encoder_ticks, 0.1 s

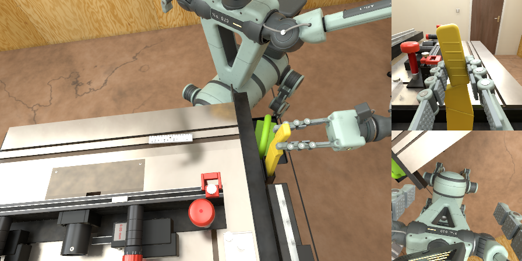R joints 154 9 -106 62 -31 115 -122, 407 -4 380, 0 0 -100, 0 -100 0, 116. L joints 45 129 -63 114 33 59 -101, 423 407 194, 70 -71 0, -69 -69 22, 29. Torso joints 226. Camera 728 490 723, -31 -42 -86, -66 74 -12
3796,2154,841,2756,1695,3359,656,116,2559,3513,1326,3351,2426,2719,897,29,226

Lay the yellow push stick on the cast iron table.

3796,2154,841,2755,1695,3360,655,116,2554,3528,1352,3346,2433,2724,922,0,226
